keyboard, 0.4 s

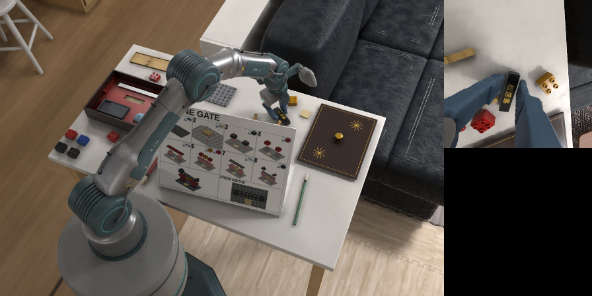R 119 1357 1079, 16 98 10, 85 -18 50, 27. Base. Camera 1376, -6 82 56, 100 7 0

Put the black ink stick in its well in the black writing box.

> a2 f1 s1
